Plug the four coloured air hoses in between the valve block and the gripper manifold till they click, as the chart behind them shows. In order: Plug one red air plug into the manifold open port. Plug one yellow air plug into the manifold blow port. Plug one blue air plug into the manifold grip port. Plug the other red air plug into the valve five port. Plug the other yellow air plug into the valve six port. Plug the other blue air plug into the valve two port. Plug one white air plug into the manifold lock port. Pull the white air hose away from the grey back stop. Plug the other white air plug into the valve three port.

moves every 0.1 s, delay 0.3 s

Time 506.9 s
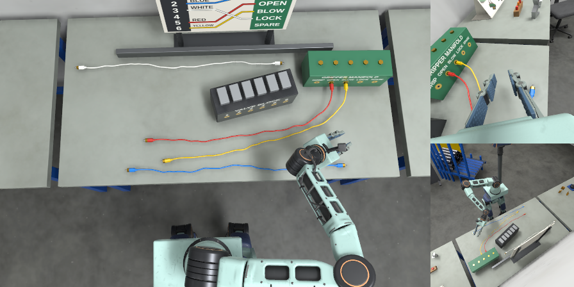C578 R607813318569563536546500411034e580730217

R494510477500518500500e501511518
R495515481499515499500e502514517
R497517488499510500500e502515513
R499516494499505500500e502511507
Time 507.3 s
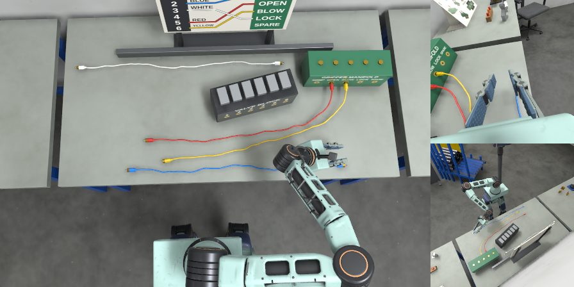C578 R604814306577562515519500402037e580732223

R500510498500502500500
hold
hold
R501501500500500500490
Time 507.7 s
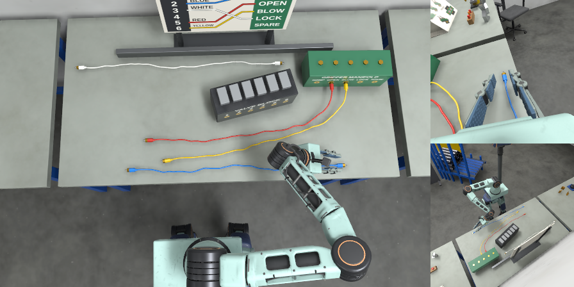C578 R603821300579562503503500400037e581738228

R507507500
R512514500499499500487
R513519500e502512499
R510521500e502515500
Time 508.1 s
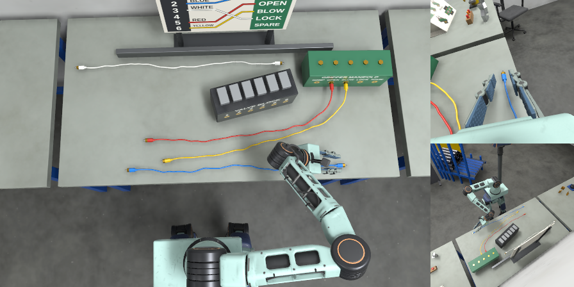C578 R603822300579561502503500400035e581738228

R507516499
R503510500
R500504500
hold
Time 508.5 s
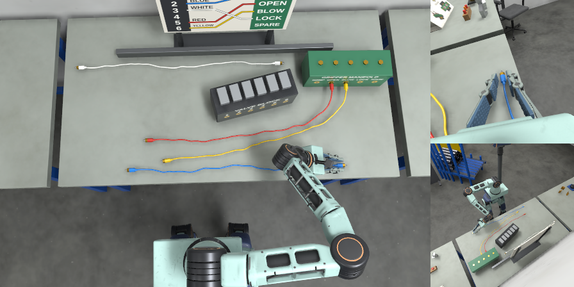C578 R608830300579562502503499400024e582743228

R500500500
R500500500501500500476
hold
R500500500500500500500
hold
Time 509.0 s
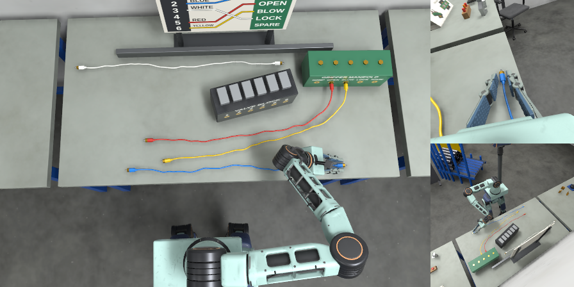C578 R608832300579561503504500400024e582744229

hold
hold
hold
hold
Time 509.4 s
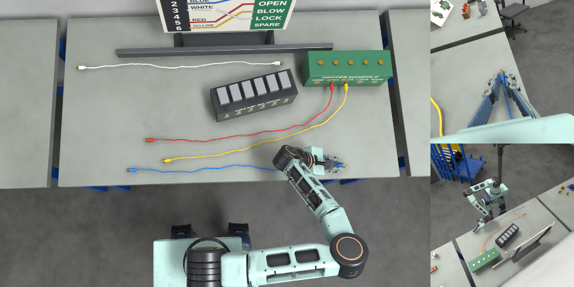C578 R608832300579561503504500400014e582744229

R499489502500498500500
R498478506500495500500e499485492
R495474512500490500500e498481489
R493478519499484500500e497479489
R491483523499481500500e497481489
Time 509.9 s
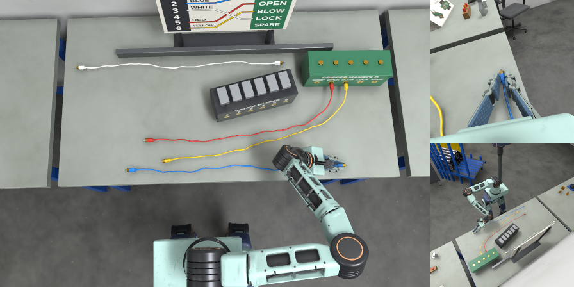C578 R608830301579561504505500400013e582742228

R491488524500481500500e497486491
R490491525501481500500e498489489
R490493525501481500500e498491489
R491494525501481500500e498492490
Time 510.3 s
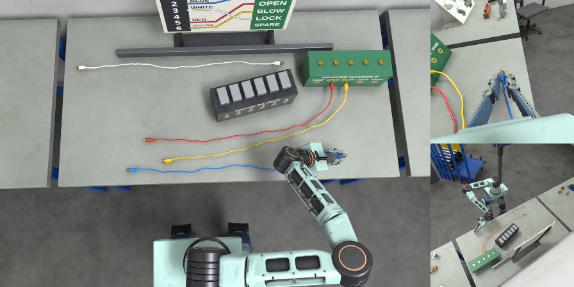C578 R605821308576562519525499403013e581734224

R491495525501481500500e498493490
R491495526501481500500e499494489
R491495526501481500500e499495490
R491495526501481501500e498494493
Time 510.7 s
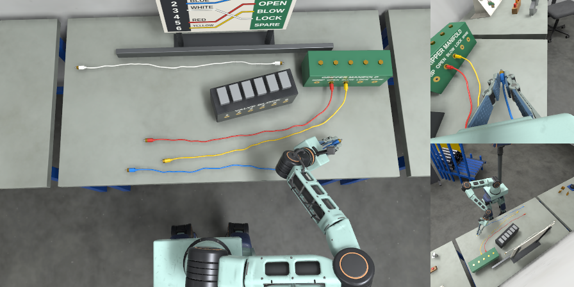C578 R601817319568561540551499414013e580730220

R492495525501481501500e498494494
R493495525501481500500e498495496
R493496525501481500500e498495500
R494496525501482500500e499496502
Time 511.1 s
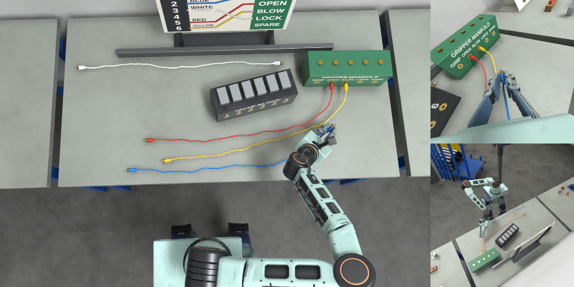C578 R597815330554561558573500432013e579727217

R494497525500481500500e499495506
R495499525500481501500e500500508
R496501525500481501500e501503511
R497503525501482500500e500501518
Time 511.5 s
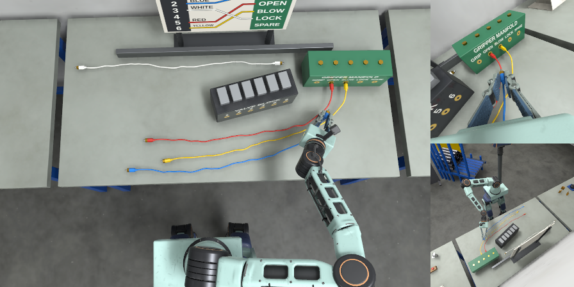C578 R593813341536560571589500454013e578725217

R498506526501482499500e497496527
R499511525500483499500
R501515522500486500500
R501516516500492500500e499509525
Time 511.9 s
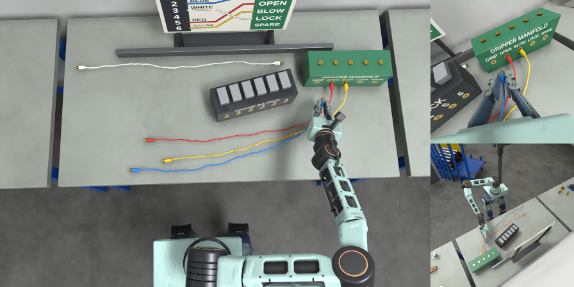C578 R591814352515561578598501481013e578725223

R501514510500497499500e500509515
R500507505
R500503501500500500500
hold
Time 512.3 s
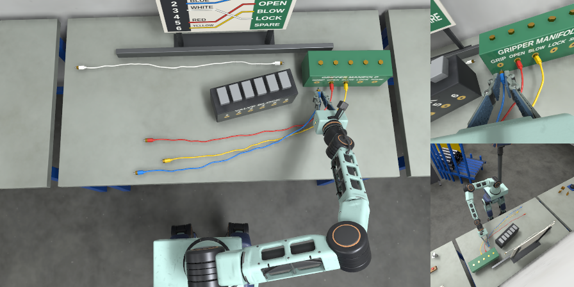C578 R591820361498561580600501502013e577726237

hold
R500500504
R500499508500499500500
R499499508
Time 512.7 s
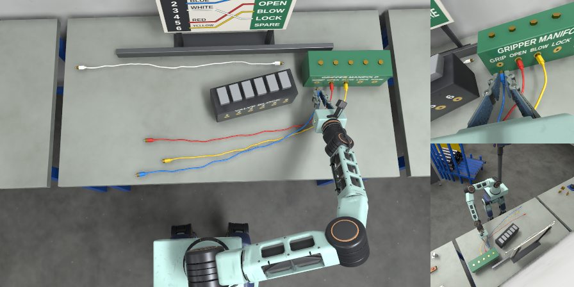C578 R592822363498560580600500502013e577727238

R499499506
R500499506
R500500508
R499500509
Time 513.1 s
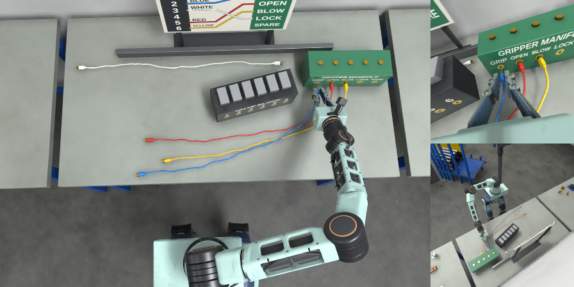C578 R591822365497560580600500503013e576727241

R500499509
R500499512
R500498513
R500498512
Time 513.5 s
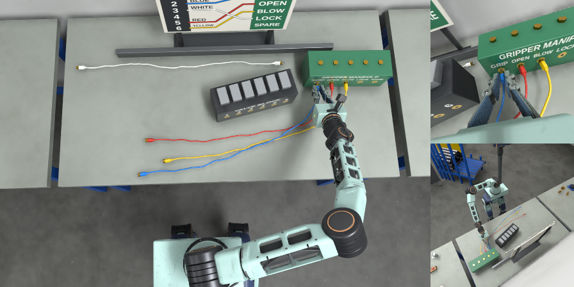C578 R591822367497561579600500503013e575727244

hold
hold
hold
R499499504
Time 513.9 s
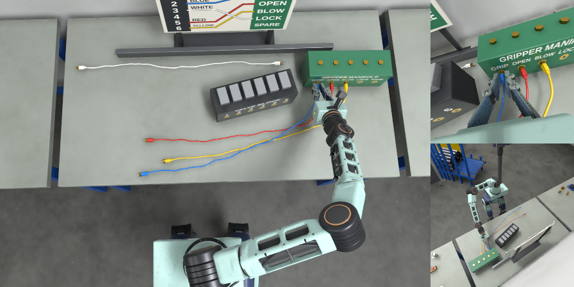C578 R591822369497562579600501503013e574726247

R499500501
R499500499
R499500498
hold
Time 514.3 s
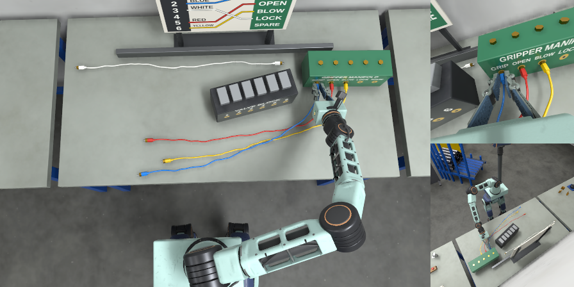C578 R591822369497561579600500503013e574726247

R499500498
hold
hold
R500500500500500500500
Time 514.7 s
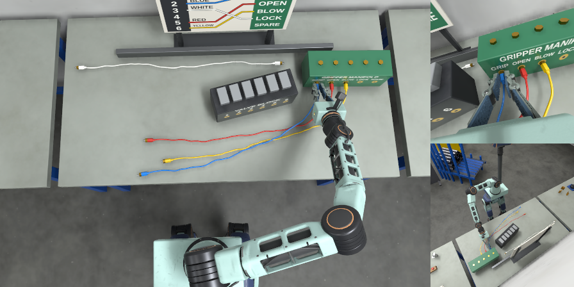C578 R591822369498560580600500503013e575727245

hold
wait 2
R500500499500500500511
hold
hold
